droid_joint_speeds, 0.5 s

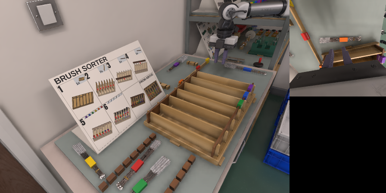R joints 69 100 -86 104 -79 91 -55, 713 -138 933, 0 1 -100, -100 1 0, 26. Torso joints 599. Base. Camera 455 673 1308, 58 -57 -58, -75 -65 -10

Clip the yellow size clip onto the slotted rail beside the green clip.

[-0.17, -0.04, -0.08, -0.78, -0.08, 0.05, -0.62, 0.76, 0.000, 0.000, 0.000, 0.000]
